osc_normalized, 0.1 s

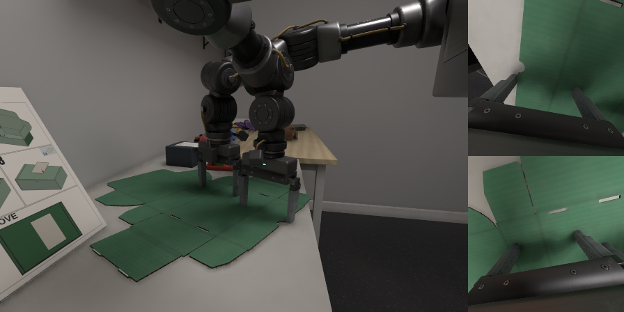R 583 -23 815, 0 0 -100, -99 15 0, 109. L 420 39 814, 3 0 -100, 99 -15 3, 110. Base. Camera 227 538 1052, 47 -85 -22, -87 -49 1

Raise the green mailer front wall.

[0.000, 0.000, 0.000, 0.000, 0.000, 0.000, -1.00, 0.008, 0.001, 0.040, 0.003, -0.010, 0.000, -1.00, 0.000, 0.000, 0.000]
